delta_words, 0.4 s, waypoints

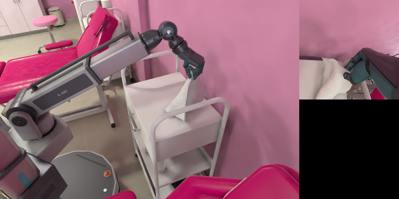R 161 484 738, 0 100 -1, 96 0 -27, 2, tips 14 33 123, 23 49 119, 9 52 125, -8 28 65, -17 31 56. Camera 1453, -4 63 77, 100 7 0

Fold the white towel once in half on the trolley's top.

R right 11 up 74 away 10 cw 4 close 2t503523491i498493497m496487493r500500498l501500501
